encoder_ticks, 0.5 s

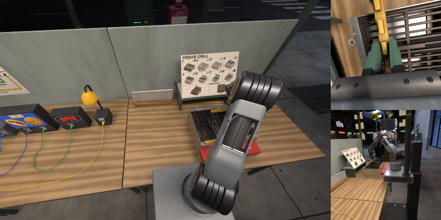R joints 34 36 96 -42 38 -92, 465 -368 212, 0 -50 -87, -100 0 0, 16. Torso joints 579. Base. Head -8 50. Camera 17 155 802, 64 -9 -77, -14 -99 0
2437,2461,3138,1565,2478,998,16,579,0,0,2048,1955,2617

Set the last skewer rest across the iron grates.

2330,2496,3086,1583,2545,1073,0,579,0,0,2048,1956,2617
